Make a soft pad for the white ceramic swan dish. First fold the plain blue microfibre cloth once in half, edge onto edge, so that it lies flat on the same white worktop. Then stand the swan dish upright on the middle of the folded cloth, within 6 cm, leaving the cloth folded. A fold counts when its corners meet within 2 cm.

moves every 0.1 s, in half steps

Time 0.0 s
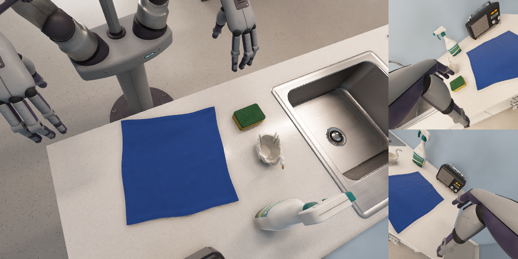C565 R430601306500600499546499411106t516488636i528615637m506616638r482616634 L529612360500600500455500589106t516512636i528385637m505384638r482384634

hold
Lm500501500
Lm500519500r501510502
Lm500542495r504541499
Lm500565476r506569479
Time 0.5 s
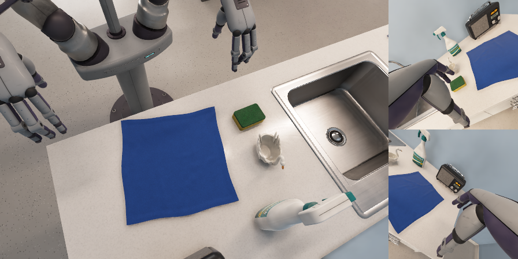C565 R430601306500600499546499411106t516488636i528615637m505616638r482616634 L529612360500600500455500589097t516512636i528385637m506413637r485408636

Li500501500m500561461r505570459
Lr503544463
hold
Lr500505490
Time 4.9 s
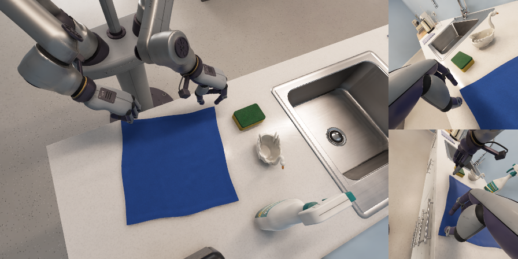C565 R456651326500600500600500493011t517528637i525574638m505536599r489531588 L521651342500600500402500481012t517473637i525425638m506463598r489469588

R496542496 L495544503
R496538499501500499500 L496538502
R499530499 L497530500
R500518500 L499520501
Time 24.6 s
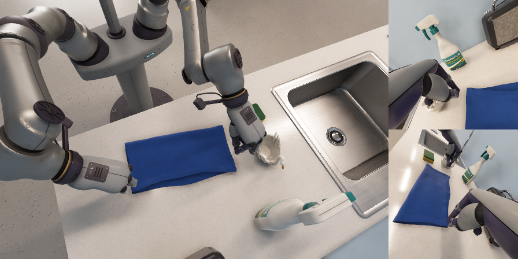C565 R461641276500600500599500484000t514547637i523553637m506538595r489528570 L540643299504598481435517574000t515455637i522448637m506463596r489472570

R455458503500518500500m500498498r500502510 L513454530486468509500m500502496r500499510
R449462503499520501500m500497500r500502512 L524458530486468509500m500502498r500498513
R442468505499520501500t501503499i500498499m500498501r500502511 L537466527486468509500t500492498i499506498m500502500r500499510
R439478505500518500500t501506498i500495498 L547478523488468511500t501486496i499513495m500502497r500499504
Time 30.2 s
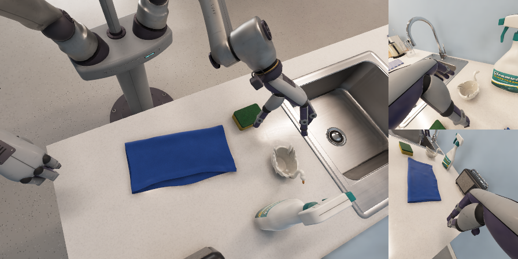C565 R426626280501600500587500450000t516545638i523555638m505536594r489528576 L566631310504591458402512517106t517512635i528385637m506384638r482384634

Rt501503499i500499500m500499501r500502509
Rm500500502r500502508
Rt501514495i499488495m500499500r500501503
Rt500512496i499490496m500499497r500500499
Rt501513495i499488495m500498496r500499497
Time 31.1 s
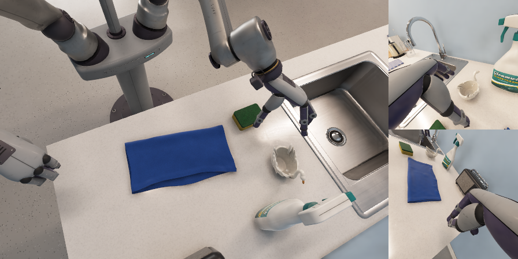C565 R426626280501600500587500450000t515546637i523554638m505535594r489529578 L566631310504591458402512517106t517512635i528385637m506384638r482384634

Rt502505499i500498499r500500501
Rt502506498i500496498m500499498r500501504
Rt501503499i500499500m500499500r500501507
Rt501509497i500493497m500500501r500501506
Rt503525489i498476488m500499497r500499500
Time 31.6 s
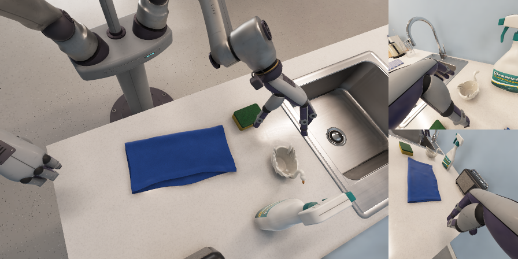C565 R426626280501600500587500450000t517545637i523556638m505535595r489529583 L566631310504591458402512517106t517512635i528385637m505384638r482384634

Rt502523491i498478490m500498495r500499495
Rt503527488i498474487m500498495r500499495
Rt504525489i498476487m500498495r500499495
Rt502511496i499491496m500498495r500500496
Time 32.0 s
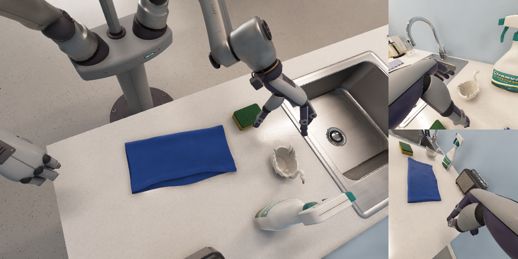C565 R426626280501600500587500450000t515547637i523554638m505535593r489528578 L566631310504591458402512517106t517512635i528385637m506384638r482384634

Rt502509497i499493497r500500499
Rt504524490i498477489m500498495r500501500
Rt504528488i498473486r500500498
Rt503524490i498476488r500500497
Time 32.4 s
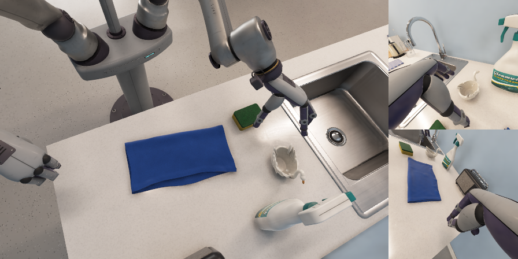C565 R426626280501600500587500450000t515547637i523554638m506535593r489529576 L566631310504591458402512517106t517512635i528385637m506384638r482384634

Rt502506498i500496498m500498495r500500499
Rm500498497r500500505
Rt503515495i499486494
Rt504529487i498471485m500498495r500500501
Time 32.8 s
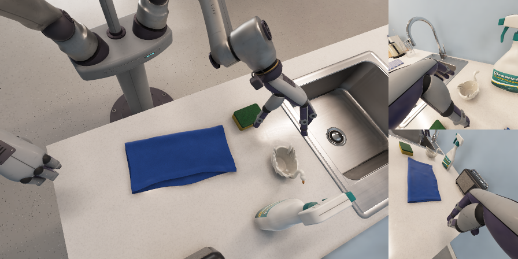C565 R426626280501600500587500450000t516546637i523555638m506535593r489528578 L566631310504591458402512517106t517512635i528385637m505384638r482384634

Rt504531486i497470484r500500496 L503502497497498500500
Rt503520492i498481491 L509506492492494501500
Rt503508498i500494498r500500498 L515514486484490500500
Rt503506498i500495498m500498496r500500503 L519520482477486499500
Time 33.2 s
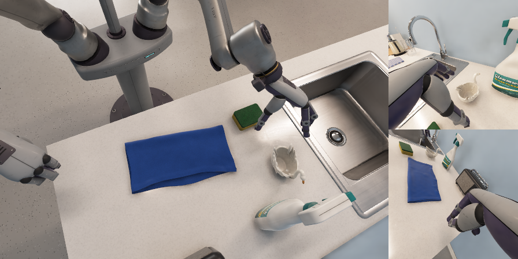C565 R426626280501600500587500450000t515547637i523554638m506535592r489528575 L568632308506588453402513513106t517512635i528385637m505384638r482384634

Rm500498498r500501505 L523522477474484499500
Rt501503499i500499499m500499501r500501507 L521526476473482500500
Rt502508498i500494498m500500501r500501506 L517530475473484500500
Rt501510497i499492497r500500503 L514536475474486499500
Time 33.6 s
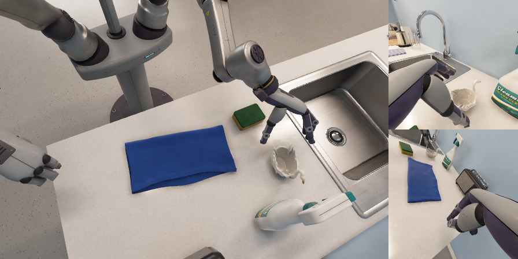C565 R426626280501600500587499450000t516545637i523555638m505535593r489529581 L573638303513577438401514497106t517512635i528385637m506384638r482384634

Rt501510497i499492497m500499498 L510546471479488500500
Rt501505499i500497499m500499499 L511554464
Ri500496499m500500501r500500502 L510558461
Rt501505498r500501502 L509556465
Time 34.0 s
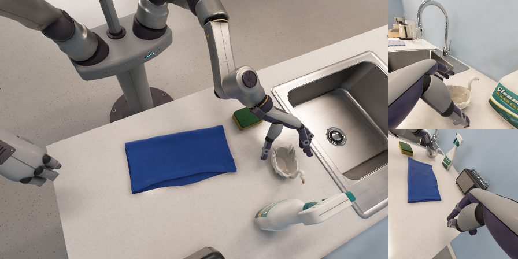C565 R426626280501600500587500450000t516545638i523556638m506535594r489529583 L575649295516571432401513491106t517512635i528385637m506384638r482384634

Rt501503499i500498499m500500502r500501503 L507546474
Rm500500503r500501503 L506530481
Rt501509497i499492497m500500502r500500501 L503518487
Rm500499500r500500499
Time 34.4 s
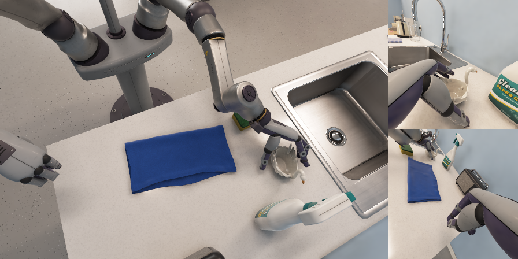C565 R426626280501600500587500450000t517545637i523556638m505535594r489530586 L576656291516571432401513491106t517512635i528385637m505384638r482384634

Rr500499498 L500502500
Rt501514495i499487495m500499498r500499496 L500500500
Rt502516494i499485493m500499496r500499495
Rt501514496i499488495m500499495
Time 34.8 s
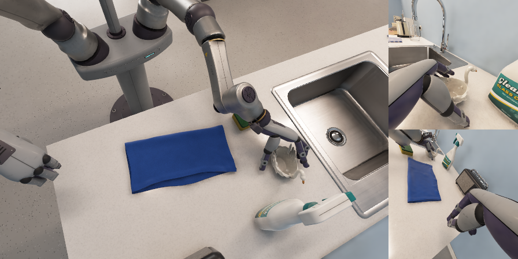C565 R426626280501600500587500450000t516546637i523555638m505535593r489529582 L576656290516571432401514491106t517512635i528385637m506384638r482384634

Rt501510497i499492497m500499497
Rt503523491i498478490m500498495r500500497
Rt503517494i499484493m500498495r500500497
Rt501501500i500501500m500498497r500500499
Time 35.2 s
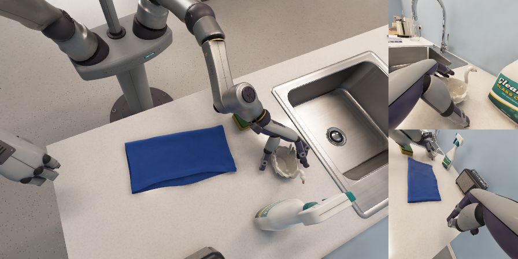C565 R426626280501600500587500450000t515546637i523553638m506535592r489529578 L576656290516571432401514491106t517512635i528385637m506384638r482384634

Rm500499501r500500505
Rm500500503r500501507
Ri500499500m500501504r500501507
Rt500504499i500497499r500501505
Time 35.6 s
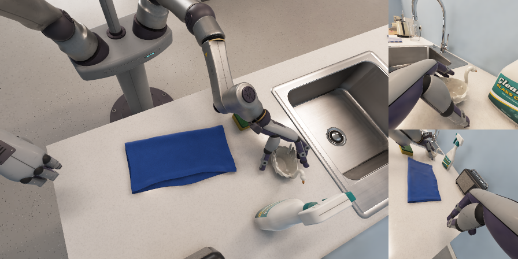C565 R426626280501600500587500450000t517545638i523557639m506535594r489530585 L576656290516571432401514491106t517512635i528385637m505384638r482384634

Rr500501503
Rt500505498i500496499
Rt500511496i499490496m500500501r500500499
Rt501512496i499489496m500499499r500499496
Ri499489496m500499497r500499495 Lt500490501i500505501m500505500r500505500
Rt502517494i499484493m500498496r500499495
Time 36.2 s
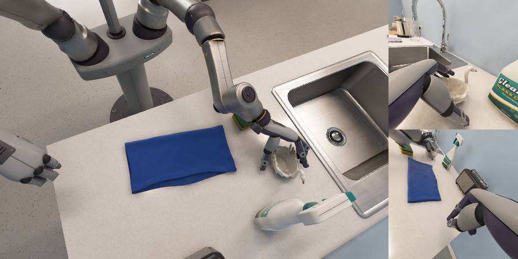C565 R426626280501600500587500450000t516546637i523555638m505535593r489529583 L576656290516571432401514491104t517507636i528388638m506386638r483386634

Rt500504499i500498499m500499498 Li499506500m500505500
Rm500499501r500500501 Lt500494500i500504500m500505500r500504500
Rt502517494i499485494m500499500 Lt500494500i500504500m500505500r500504500
Rt502523491i498478490m500498496r500500498 Lt500493500i500505500m500505500r500505500
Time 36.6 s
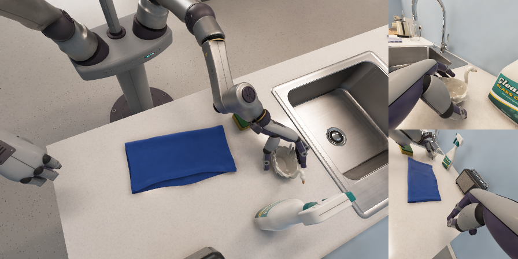C565 R426626280501600500587500450000t517546637i523555638m506535594r489529583 L576656290516571432401514491089t517498637i528394638m506393638r483392634

Rt502521492i498480491m500498495r500499495 Lt500493500m500505500r500505500
Rt500501499i500499500r500500497 Lt500493500i500504500m500505500r500505500
Rt501503499i500499500m500499500r500500503 Lt500493500i500504500m500505500r500505500
Rt501506498i500496498m500500502r500501505 Lt500494500i500505500m500505500r500505500
